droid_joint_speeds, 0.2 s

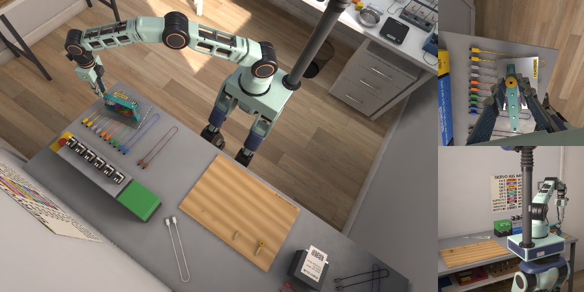R joints 52 64 -1 44 1 72 -166, 442 -543 154, 0 0 -100, -92 -40 0, 25. Torso joints 405. Base. Camera 781 187 1173, -39 -14 -91, -56 82 11

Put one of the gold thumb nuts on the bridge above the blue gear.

[0.00, 0.03, 0.00, 0.00, 0.00, -0.03, 0.01, 0.87, 0.000, 0.000, 0.000, 0.00]
